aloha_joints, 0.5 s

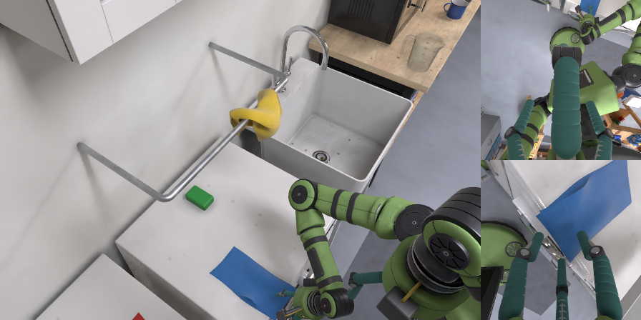R joints 55 49 -105 136 -157 104 48, 326 -230 896, 37 -35 -86, 62 -59 51, 58. L joints 163 2 -108 59 -18 115 -117, 286 -15 1492, 0 0 -100, 0 -100 0, 102. Torso joints 833. Camera 521 117 2033, -10 -62 -78, -99 16 0
[2.844, 0.028, -1.893, 1.037, -0.321, 2.010, -2.048, 1.00, 0.951, 0.851, -1.829, 2.381, -2.746, 1.815, 0.830, 0.56, 0.833]

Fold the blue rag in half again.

[2.844, 0.028, -1.893, 1.034, -0.322, 2.013, -2.049, 1.00, 0.957, 0.804, -1.896, 2.314, -2.764, 1.786, 0.913, 0.56, 0.832]
